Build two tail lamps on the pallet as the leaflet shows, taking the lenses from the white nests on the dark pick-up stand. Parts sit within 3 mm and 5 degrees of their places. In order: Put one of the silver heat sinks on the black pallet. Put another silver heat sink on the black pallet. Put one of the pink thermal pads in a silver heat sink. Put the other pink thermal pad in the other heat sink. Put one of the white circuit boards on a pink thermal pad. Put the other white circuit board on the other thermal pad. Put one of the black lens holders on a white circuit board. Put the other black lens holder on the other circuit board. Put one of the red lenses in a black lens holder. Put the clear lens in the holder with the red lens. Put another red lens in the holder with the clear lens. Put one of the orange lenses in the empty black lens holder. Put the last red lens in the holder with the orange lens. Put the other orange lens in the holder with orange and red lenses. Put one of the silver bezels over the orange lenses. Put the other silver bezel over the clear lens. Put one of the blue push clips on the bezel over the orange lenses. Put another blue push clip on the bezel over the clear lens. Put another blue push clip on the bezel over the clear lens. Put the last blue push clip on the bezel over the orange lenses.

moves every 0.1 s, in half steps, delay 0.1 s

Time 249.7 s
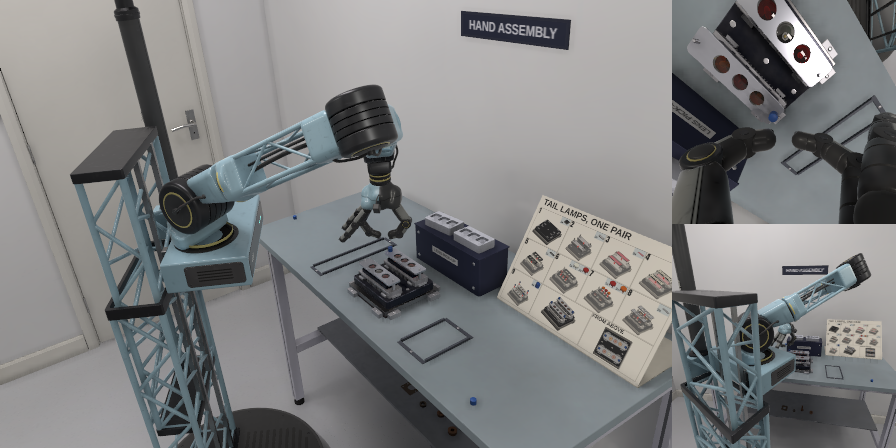C526 R511695620500600500404500526018t500478658i530618663m500520660r470625657e501575514

R443512585500506500500e538504584
R441512589500506500500e537506592
R439512591500506500500e535508598
R439514591502504500500e531508600
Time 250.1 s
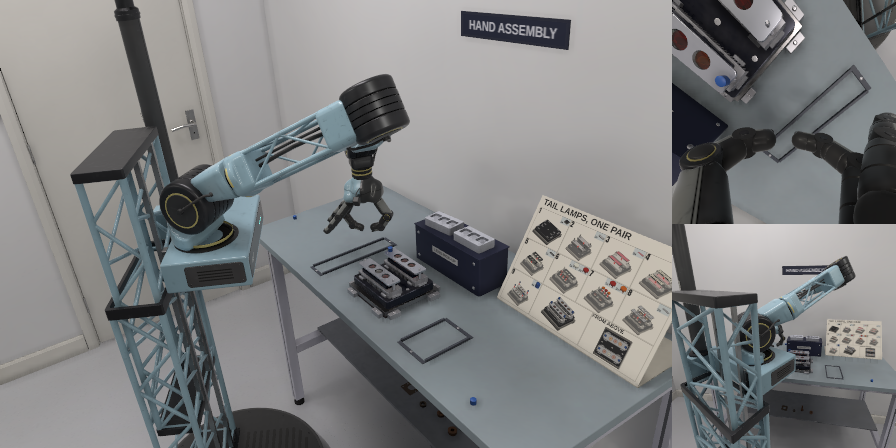C526 R498697637500600499405501531018t500478658i530619662m500520660r470625657e508575532

R439516589502504502500e527512602
R439514589502506502500e523516601
R439514589502506500500e519520605
R439514589502506500500e512520607
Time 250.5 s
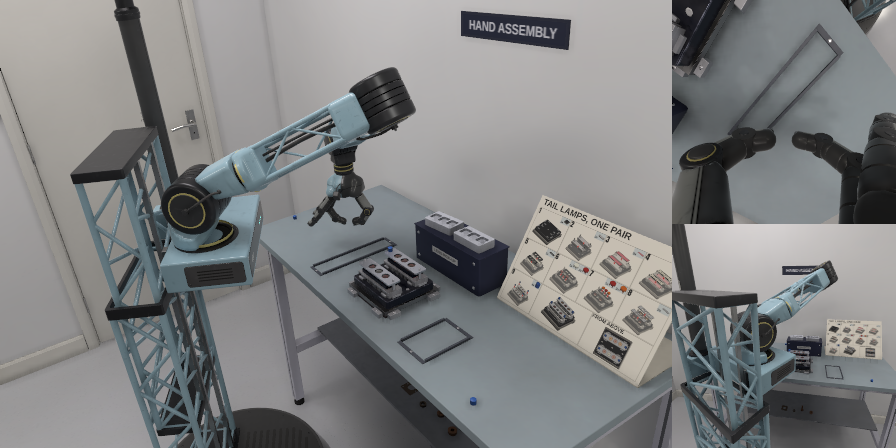C526 R485701657500600500406500535018t500478658i530619662m500520660r470625657e513577555

R439512589502506500500e509522605
R439512591502504500500
R439514589500504500500
R439514589500506500500e492522606
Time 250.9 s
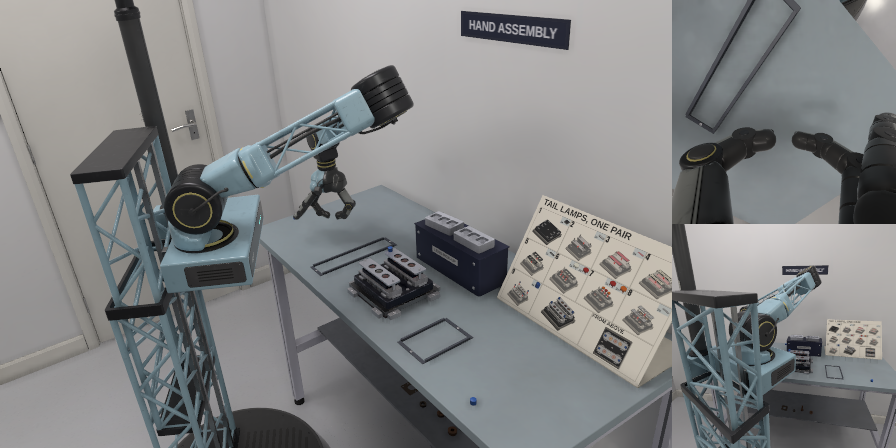C526 R473703673500600500408500538018t500478658i530619662m500520660r470625657e515582579

R439514589502506500500e489528602
R441514589502506500500e485526599
R439512589502504500500e477524601
R439512589502504500500e473526597
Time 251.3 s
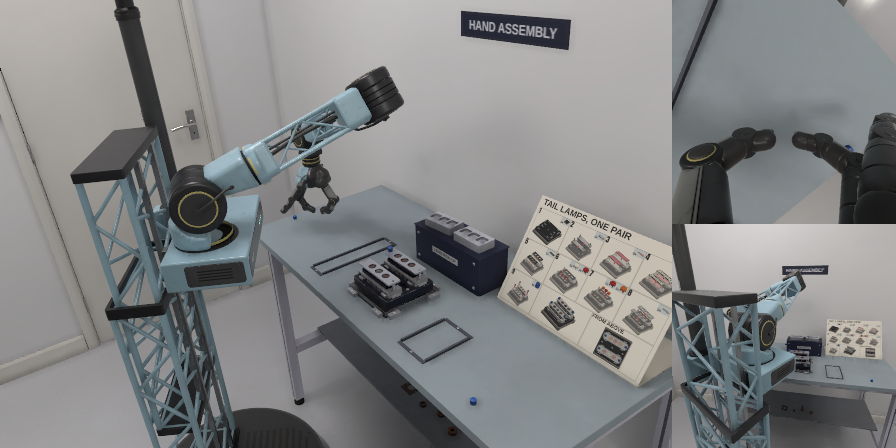C526 R458707695500600499410501543018t500478658i530619662m500520660r470625657e512587602

R439514589502506500500e469528595
R441514587502506500500e465528592
R441518585502506500500e463528586
R446520579e462530580
